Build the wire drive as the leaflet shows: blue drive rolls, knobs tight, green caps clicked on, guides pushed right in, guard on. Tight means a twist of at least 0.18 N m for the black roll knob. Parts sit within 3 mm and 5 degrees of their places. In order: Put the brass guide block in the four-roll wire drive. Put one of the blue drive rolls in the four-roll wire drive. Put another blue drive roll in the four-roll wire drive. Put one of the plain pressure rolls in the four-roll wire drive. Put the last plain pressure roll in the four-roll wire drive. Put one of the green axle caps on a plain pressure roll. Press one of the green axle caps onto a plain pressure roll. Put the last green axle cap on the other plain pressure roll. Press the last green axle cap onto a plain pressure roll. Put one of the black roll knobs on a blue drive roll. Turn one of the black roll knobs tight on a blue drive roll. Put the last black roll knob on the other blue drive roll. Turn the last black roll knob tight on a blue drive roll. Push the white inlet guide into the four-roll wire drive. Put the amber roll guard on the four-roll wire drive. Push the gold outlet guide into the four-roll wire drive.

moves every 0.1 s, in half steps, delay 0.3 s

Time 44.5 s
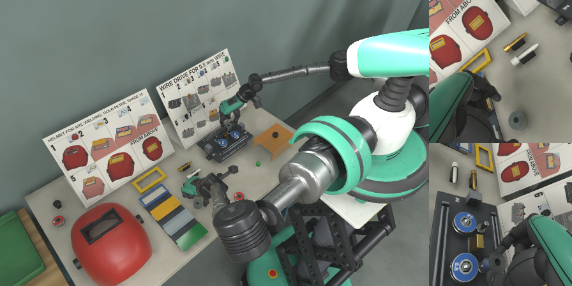C548 R515732487500600500403500478015t515525624i515565626m507545563r490543556l478542551e619666497 L486743401500600500569501428041t515492624i515415625m506456574r490460566l479461560e515643317

hold
R502500500
R502498500
hold
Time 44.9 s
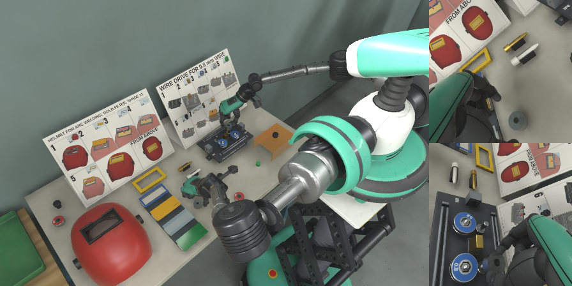C548 R515732487500600500403500478015t515525624i515565626m507545563r490543556l478542551e619666497 L485743401500600500569500428041t515492624i515415625m506456574r490460566l479461560e515643317

R502496498
hold
R502500498
R500508500
